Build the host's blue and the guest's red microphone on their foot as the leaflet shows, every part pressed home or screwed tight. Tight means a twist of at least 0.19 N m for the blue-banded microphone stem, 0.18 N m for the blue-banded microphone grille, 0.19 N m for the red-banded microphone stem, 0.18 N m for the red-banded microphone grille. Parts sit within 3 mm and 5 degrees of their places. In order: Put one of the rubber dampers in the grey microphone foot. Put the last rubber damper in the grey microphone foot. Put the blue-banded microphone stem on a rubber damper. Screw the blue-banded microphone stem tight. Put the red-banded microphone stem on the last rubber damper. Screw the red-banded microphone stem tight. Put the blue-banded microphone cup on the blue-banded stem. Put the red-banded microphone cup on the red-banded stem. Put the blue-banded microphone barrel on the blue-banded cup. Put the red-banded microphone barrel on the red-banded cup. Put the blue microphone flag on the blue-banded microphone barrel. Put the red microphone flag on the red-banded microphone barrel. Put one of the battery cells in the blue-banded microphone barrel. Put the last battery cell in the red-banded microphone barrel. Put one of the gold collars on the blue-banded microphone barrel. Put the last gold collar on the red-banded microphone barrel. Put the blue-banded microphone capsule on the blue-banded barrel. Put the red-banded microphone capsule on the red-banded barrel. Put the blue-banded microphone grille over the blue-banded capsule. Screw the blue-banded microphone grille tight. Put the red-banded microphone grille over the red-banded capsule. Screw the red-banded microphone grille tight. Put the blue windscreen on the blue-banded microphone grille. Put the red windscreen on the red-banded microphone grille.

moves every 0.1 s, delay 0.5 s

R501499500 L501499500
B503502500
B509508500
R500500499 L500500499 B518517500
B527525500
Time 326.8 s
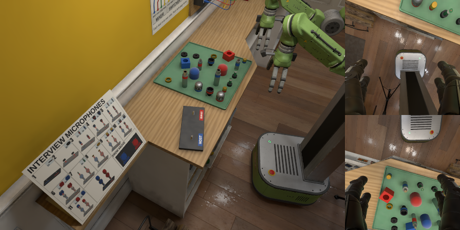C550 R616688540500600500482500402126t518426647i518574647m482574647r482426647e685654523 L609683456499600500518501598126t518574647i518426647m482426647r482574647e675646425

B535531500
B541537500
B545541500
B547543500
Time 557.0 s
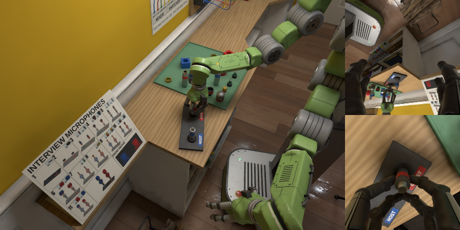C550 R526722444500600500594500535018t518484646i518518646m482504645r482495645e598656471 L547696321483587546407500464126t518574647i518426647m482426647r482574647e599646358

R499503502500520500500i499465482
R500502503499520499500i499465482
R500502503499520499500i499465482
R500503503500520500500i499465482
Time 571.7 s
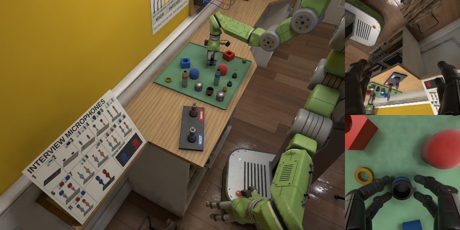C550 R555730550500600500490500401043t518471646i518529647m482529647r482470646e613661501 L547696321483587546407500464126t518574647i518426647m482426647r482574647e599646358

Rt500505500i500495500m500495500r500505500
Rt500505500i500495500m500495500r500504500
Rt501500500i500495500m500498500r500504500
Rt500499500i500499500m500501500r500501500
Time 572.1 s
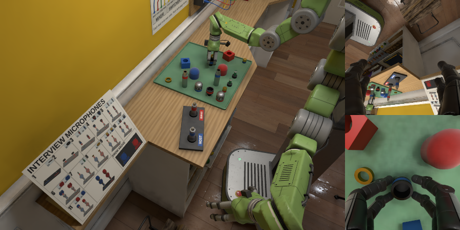C550 R555730550500600500490500401030t518477646i518523647m482523647r482476646e613661501 L547696321483587546407500464126t518574647i518426647m482426647r482574647e599646358

Rt500509497i500488495m500487495r500512496
Rt500518493i500476489m500475489r500524490
Rt500524489i500468483m500467484r500532484
Rt500514494i500477490m500479491r500523490
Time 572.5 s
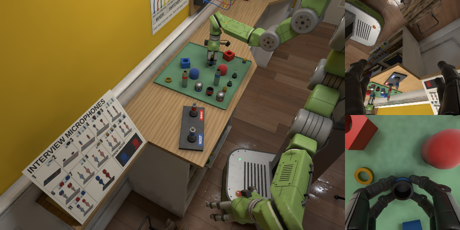C550 R555730550500600500490500401023t518481647i518519647m482520647r482480647e613661501 L547696321483587546407500464126t518574647i518426647m482426647r482574647e599646358

Rt499511495i500479491m500482492
hold
hold
hold
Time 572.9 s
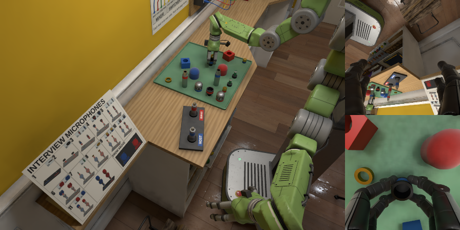C550 R555730550500600500490500401013t519486645i518515645m482514645r482482646e613661501 L547696321483587546407500464126t518574647i518426647m482426647r482574647e599646358

R501497500
R501493501
R501488501
R501484500
R501479500
R501474499
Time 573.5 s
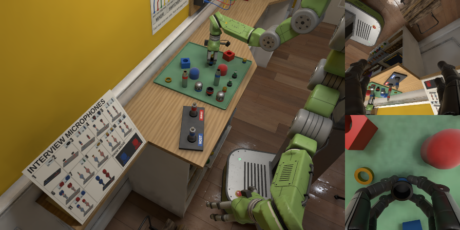C550 R555730550500600500490500401014t519486645i518516645m482514645r482482646e613661501 L547696321483587546407500464126t518574647i518426647m482426647r482574647e599646358

R499468497t499512495i500478490m500481491r500525488
R498467492t499514493i500475488m500478489r500528486
R494469480t499516492i500472486m500475487r500530484
R491474467t499517492i500471485m500474487r500531484
